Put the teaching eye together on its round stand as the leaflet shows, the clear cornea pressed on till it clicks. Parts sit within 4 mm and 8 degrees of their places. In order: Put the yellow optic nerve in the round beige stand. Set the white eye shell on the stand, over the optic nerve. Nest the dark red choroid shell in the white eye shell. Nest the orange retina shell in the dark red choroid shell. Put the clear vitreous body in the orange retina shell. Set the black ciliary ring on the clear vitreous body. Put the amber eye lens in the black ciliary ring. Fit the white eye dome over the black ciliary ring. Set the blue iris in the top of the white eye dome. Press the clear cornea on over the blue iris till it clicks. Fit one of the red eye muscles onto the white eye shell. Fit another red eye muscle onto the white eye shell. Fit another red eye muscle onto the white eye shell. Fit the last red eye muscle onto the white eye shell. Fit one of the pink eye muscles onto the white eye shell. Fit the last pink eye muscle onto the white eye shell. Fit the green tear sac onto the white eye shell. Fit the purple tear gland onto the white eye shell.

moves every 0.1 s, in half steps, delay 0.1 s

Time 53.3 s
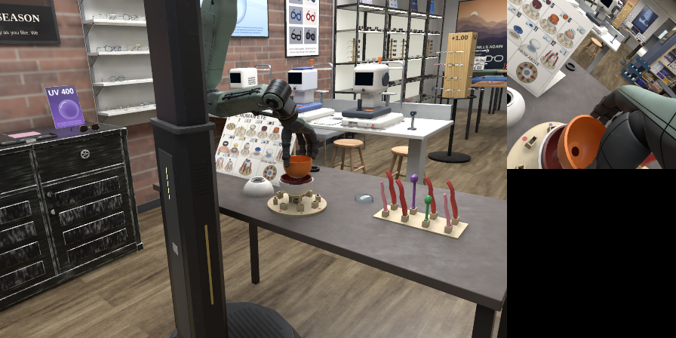C516 R533585558502600501562498578091t520504649i527613650m505614650r483608645e454532588

R500542500
R500524500
hold
hold
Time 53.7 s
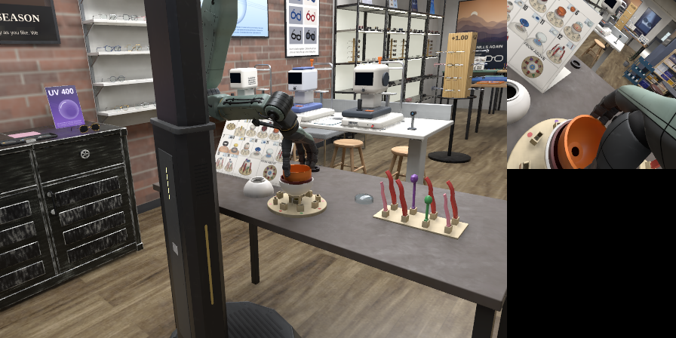C516 R533591558501600502562498579091t520504649i527613650m505614650r483608645e454532588

R500500500t499517500
hold
hold
R498498499
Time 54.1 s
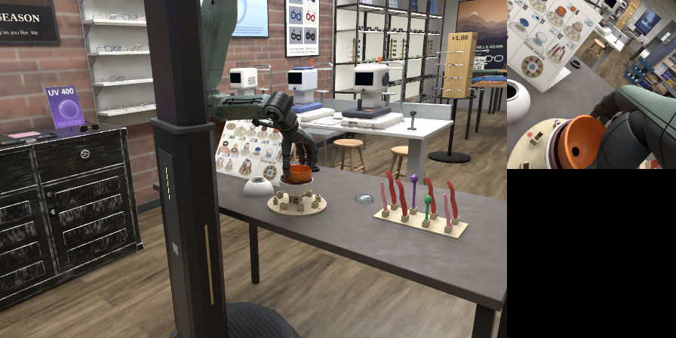C516 R533591558502600502562498579091t519504649i527613650m505614649r483608645e454532588

R498504499
R498512499
R500518500
R500520500
